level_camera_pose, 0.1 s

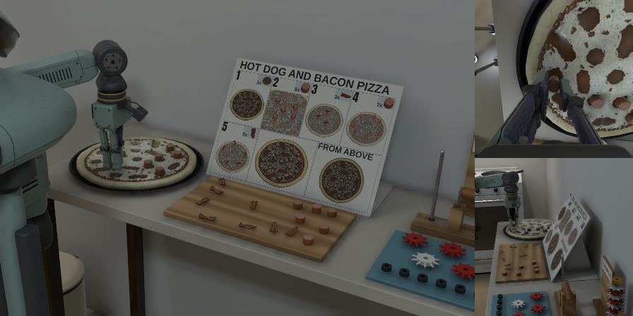R -270 649 1426, 0 100 0, 37 0 93, 16. Camera 711, 1 41 91, 100 -3 0
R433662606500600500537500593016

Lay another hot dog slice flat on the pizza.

R433664606500600500537500593014
